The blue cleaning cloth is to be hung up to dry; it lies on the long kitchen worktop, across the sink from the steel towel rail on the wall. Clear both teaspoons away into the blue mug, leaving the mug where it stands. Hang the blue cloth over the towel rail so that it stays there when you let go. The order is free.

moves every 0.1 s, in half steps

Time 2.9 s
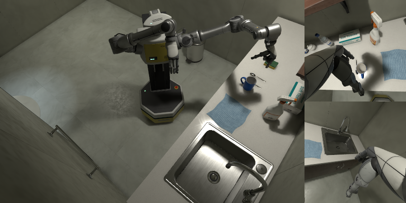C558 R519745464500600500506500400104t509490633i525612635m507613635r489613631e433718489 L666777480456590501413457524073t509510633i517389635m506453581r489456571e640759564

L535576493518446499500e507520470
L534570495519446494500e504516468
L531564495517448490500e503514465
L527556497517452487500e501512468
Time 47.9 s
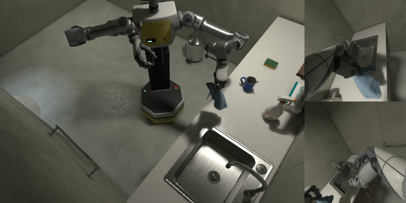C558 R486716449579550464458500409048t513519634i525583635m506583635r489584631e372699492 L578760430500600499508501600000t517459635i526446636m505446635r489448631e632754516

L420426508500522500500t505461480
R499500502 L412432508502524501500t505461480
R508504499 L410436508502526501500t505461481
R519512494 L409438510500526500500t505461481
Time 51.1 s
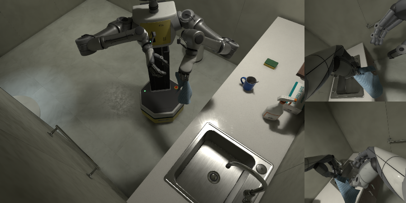C558 R504728441579550464458500409048t513519634i525583635m506583635r489584631e390703477 L529735429500600500542500591000t517458635i526446636m505446635r489448631e603737484

Lt505461480
Lt505461480
Lt505461480
Lt505461480
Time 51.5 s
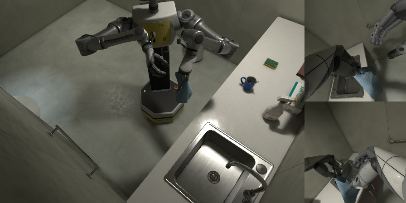C558 R504728441579550464458500409048t513519634i525583635m506583635r489584631e390703477 L529735429500600500542500591000t517458635i526446636m505446635r489448631e603737484

Lt505461480
Lt505461480
Lt505461480
Lt505461480
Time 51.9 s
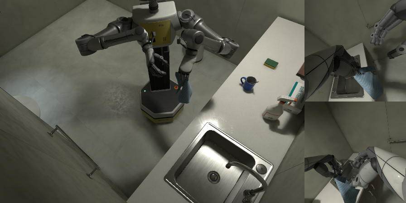C558 R504728441579550464458500409048t513519634i525583635m506583635r489584631e390703477 L529735429500600500542500591000t517458635i526446636m505446635r489448631e603737484

R508504503 Lt505461480
R520510503 Lt505461480
R532518504 Lt505461480
R540522502 Lt505461480
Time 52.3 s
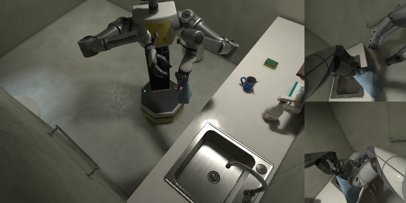C558 R508730441579550464459500409048t513519634i525583635m506583635r489584631e394704475 L529735429500600500542500591000t517458635i526446636m505446635r489448631e603737484

R542522501 Lt505461480
R537520497 Lt505461480
R531518495 Lt505461480
R526516492 Lt505461480
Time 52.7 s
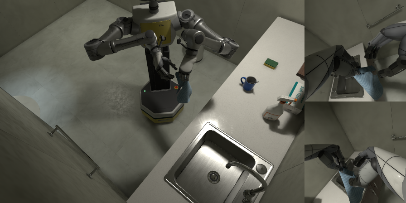C558 R516735439579550464459500409048t513519634i525583635m506583635r489584631e402707470 L529735429500600500542500591000t517458635i526446636m505446635r489448631e603737484

R522514494 Lt505461480
R516510495 Lt505461480
R510504497 Lt505461480
Lt505461480
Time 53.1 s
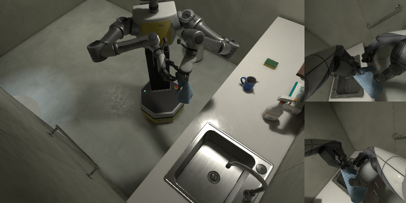C558 R520737438579550464458500409048t513519634i525583635m506583635r489584631e407708469 L529735429500600500542500591000t517458635i526446636m505446635r489448631e603737484

L498498503t505461480
Rt500501500i500499500m500499500r500499500 Lt505461480
Rt501504500i500496500m500496500r500495500 Lt505461480
Ri500495500m500495500 Lt505461480
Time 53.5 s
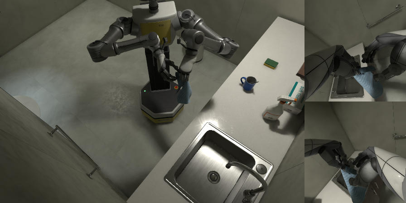C558 R520737438579550464458500409043t514521634i525580635m506580635r489581631e407708469 L529735429500600500542500591000t517458635i526446636m505446635r489448631e603737484

Rt501504500i500496500m500495500r500495500 Lt505461480
Rt501503500i500496500m500495500r500495500 Lt505461480
Rt500503500i500496500m500495500r500495500 Lt505461480
Rt500503500i500496500m500495500r500495500 Lt505461480
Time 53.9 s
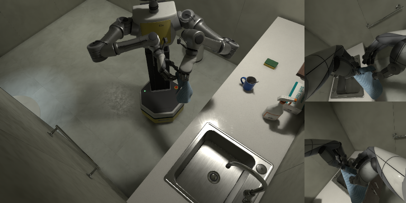C558 R520737438579550464458500409034t514525634i525575635m506574635r489574631e407708469 L529735429500600500542500591000t517458635i526446636m505446635r489448631e603737484

Rt500503500i500496500m500495500r500495500 Lt505461480
Rt500503500i500496500m500495500r500495500 Lt505461480
Rt501503500i500496500m500495500r500495500 Lt505461480
Rt501503500i500496500m500495500r500495500 Lt505461480
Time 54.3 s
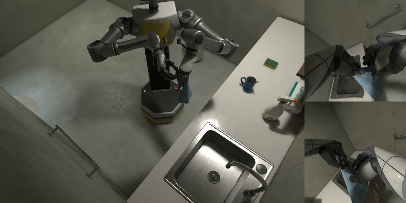C558 R520737438579550464458500409024t515528634i525570635m506568635r489568631e407708469 L529735429500600500542500591000t517458635i526446636m505446635r489448631e603737484

Rt501504500i500496500m500495500r500495500 Lt505461480
Ri500496500m500495500r500495500 Lt505461480
Rt501504500i500496500m500495500r500495500 Lt505461480
Rt501504500i500495500m500495500r500495500 Lt505461480
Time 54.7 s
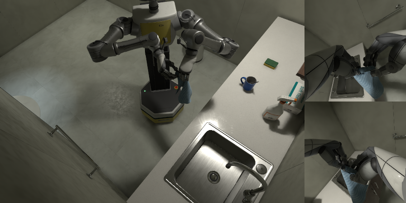C558 R520737438579550464458500409014t516533634i525565635m506561635r489561631e407708469 L529735429500600500542500591000t517458635i526446636m505446635r489448631e603737484

Ri500495500m500495500r500495500 Lt505461480
Rt501504501i500495500m500495500r500495500 Lt505461480
Ri500495500m500495500r500495500 Lt505461480
Rt501505500i500495500m500495500r500495500 Lt505461480
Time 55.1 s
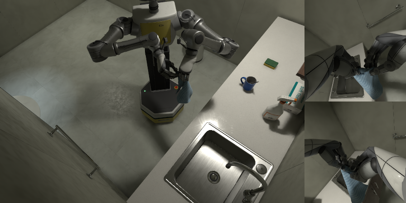C558 R520737438579550464458500409004t516537635i525559636m506555636r489555632e407708469 L529735429500600500542500591000t517458635i526446636m505446635r489448631e603737484

Rt501506500i500495500m500495500r500495500 Lt505461480
Rt501506500i500494500 Lt505461480
Rt501506500i500494499 Lt505461480
Rt501508500 Lt505461480
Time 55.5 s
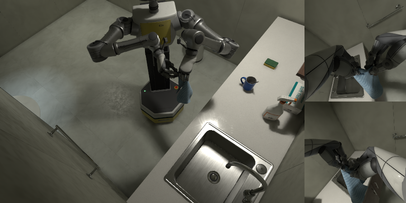C558 R520737438579550464458500409000t517540636i526554636m506553637r489551632e407708469 L529735429500600500542500591000t517458635i526446636m505446635r489448631e603737484

Rt501508498m500496498 Lt505461480
Rt503523492i496488495m499492496 Lt505461480
Rt505535484i494481491m499489493 Lt505461480
Rt505540480i493478489m499487492 Lt505461480
Rt505539480m499488493 Lt505461480
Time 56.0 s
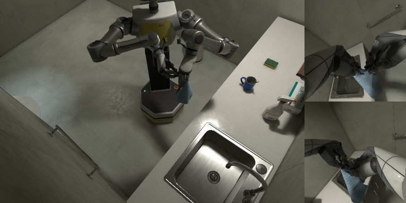C558 R520737438579550464458500409000t517543635i526553635m506552636r489551632e407708469 L529735429500600500542500591000t517458635i526446636m505446635r489448631e603737484

Rt505538480 Lt505461480
Rt505538481 Lt505461480
Rt505538481 Lt505461480
Rt505538481 Lt505461480
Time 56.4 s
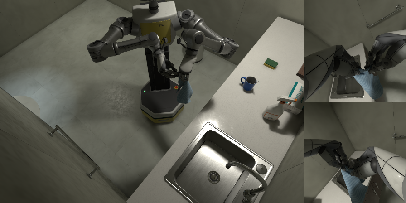C558 R520737438579550464458500409000t517543635i526553635m508552636r489551632e407708469 L529735429500600500542500591000t517458635i526446636m505446635r489448631e603737484

Rt505538481 Lt505461480
Rt505538481 Lt505461480
R499498504t505538481 Lt505461480
Rt505538481 Lt505461480
Rt505538481 Lt505461480
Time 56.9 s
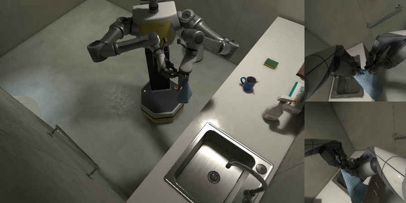C558 R520737438579550464458500409000t517543635i526553635m508552636r489551632e407708469 L529735429500600500542500591000t517458635i526446636m505446635r489448631e603737484

Rt505538481 Lt505461480
Rt505538481 Lt505461480
Rt505538481 Lt505461480
Rt505538481 Lt505461480
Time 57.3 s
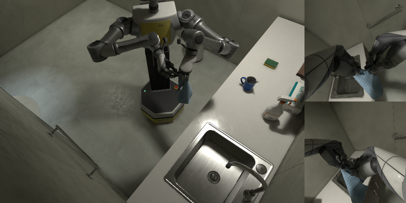C558 R520737438579550464458500409000t517543635i526553635m508552636r489551632e407708469 L529735429500600500542500591000t517458635i526446636m505446635r489448631e603737484

Rt505538481 Lt505461480
Rt505538481 Lt505461480
Rt505538481 Lt505461480
Rt505538481 Lt505461480
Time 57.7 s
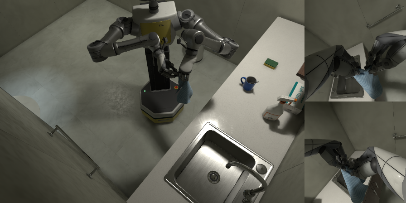C558 R520737438579550464458500409000t517543635i526553635m508552636r489551632e407708469 L529735429500600500542500591000t517458635i526446636m505446635r489448631e603737484

Rt505538481 Lt505461480
Rt505538481 Lt505461480
Rt505538481 Lt505461480
Rt505538481 Lt505461480
Rt505538481 Lt505462481
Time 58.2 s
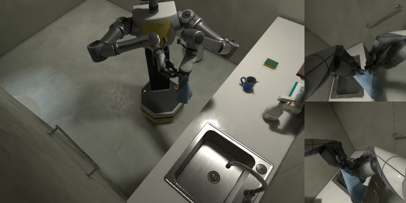C558 R520737438579550464458500409000t517543635i526553635m508552636r489551632e407708469 L529735429500600500542500591000t517458635i526446636m505446635r489448631e603737484

Rt505538481 Lt503475489i496510495m501502497r500494501
Rt505538481 Lt499498497i499493500m501488500r500488500
Rt505538481 Lt498513499i499483500m501485500r500476502
Rt505538481 Lt497517499i500481500m501484500r500483500
